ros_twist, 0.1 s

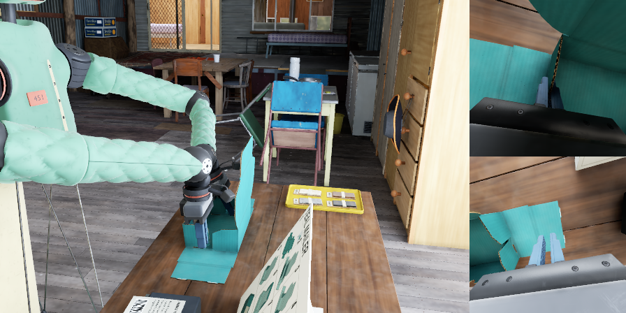R 708 -195 95, 9 1 -100, 6 -100 0, 11. L 698 158 21, 47 3 -88, 5 -100 0, 3. Base. Camera 1018 -1161 646, -22 93 -30, 97 23 1

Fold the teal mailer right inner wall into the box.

right_twist: {linear: {x: -0.004, y: -0.156, z: -0.104}, angular: {x: -0.04, y: 0.25, z: -0.03}}
right_gripper: {position: 0.007}
left_twist: {linear: {x: 0.000, y: 0.000, z: 0.000}, angular: {x: 0.00, y: 0.00, z: 0.00}}
left_gripper: {position: 0.000}
cmd_vel: {linear: {x: 0.000, y: 0.000}, angular: {z: 0.00}}
